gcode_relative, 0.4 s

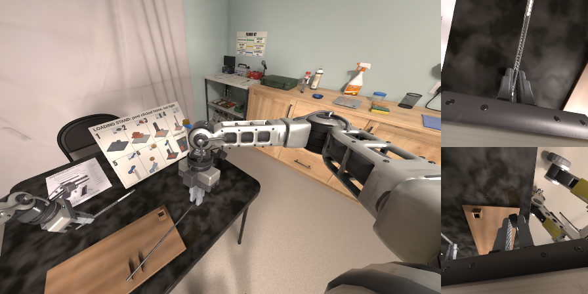R 388 -57 883, -15 21 -97, -82 -57 0, 13. L 557 335 727, 19 -34 -92, -88 -48 0, 8. Base. Camera 121 -31 1282, 74 -29 -61, -36 -93 0

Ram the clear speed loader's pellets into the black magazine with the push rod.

T1 G91 G1 X0.0 Y0.0 Z0.0 A0.0 B0.0 C0.0 S0.0
T2 G91 G1 X0.0 Y-0.1 Z24.4 A0.0 B0.0 C0.0 S0.0
